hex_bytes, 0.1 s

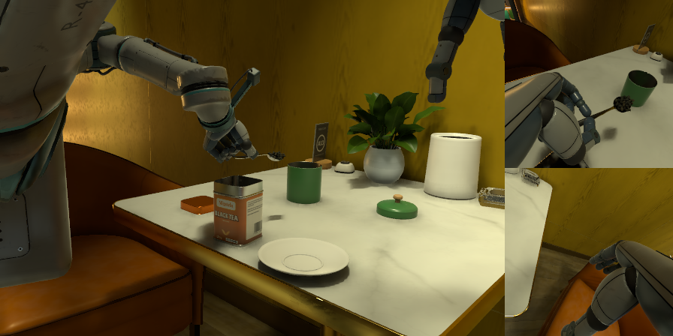R 233 10 445, 0 100 0, 95 0 30, 93, tips 15 -10 122, 21 103 119, 4 105 123, -13 105 119, -28 102 98. L 1 166 870, 60 76 26, 45 -5 -89, 0, tips 17 -38 104, 20 -54 103, 7 -33 73, -8 -29 66, -17 -30 59. Camera 1058, 0 21 98, 100 -2 0

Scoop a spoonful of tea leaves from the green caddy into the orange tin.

800800800800800800000800800800800800800800800800800800800800800800775892788882811771FFF800800800800800800800800800800800800800800800
